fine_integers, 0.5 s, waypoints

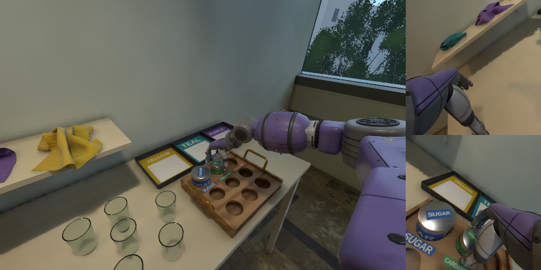R 532 -465 876, 0 0 -100, 100 0 0, 68, tips 15 5 125, 23 88 125, 7 88 125, -10 40 66. L 384 454 1003, 0 0 -100, -100 1 0, 96, tips 15 12 123, 21 -106 124, 4 -106 125, -13 -107 122. Base. Head -41 29. Camera 160 -60 1322, 65 -58 -49, -66 -75 0
53227,-46543,87624,-22225,-22191,-15,6774,1481,538,12465,2340,8808,12513,663,8817,12548,-980,4031,6594,38430,45448,100259,-22145,22279,-50,9600,1504,1200,12308,2110,-10565,12424,397,-10619,12530,-1254,-10691,12154,0,0,0,-7217,5146

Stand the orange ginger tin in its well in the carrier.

52455,-43015,94575,-21435,-22978,-47,6971,1480,438,12465,2338,8907,12513,663,8937,12548,-982,4031,6604,38408,45457,100274,-22144,22278,-54,9600,1503,1199,12308,2110,-10565,12424,397,-10619,12530,-1254,-10691,12154,-4,15,0,-7221,5148
